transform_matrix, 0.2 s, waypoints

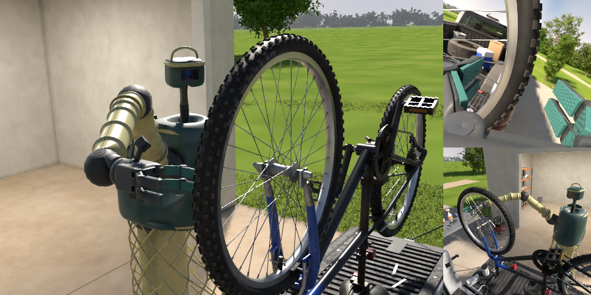R 835 -915 727, 100 0 0, 0 -100 9, 98. Camera 1442 -1568 1037, -59 77 -25, 80 60 -2
matrix: 0.004 0.003 1.000 0.835 0.087 -0.996 0.002 -0.915 0.996 0.087 -0.005 0.727; gripper: 0.098

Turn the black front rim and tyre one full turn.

matrix: 0.004 0.002 1.000 0.841 0.088 -0.996 0.002 -0.914 0.996 0.088 -0.005 0.728; gripper: 0.101
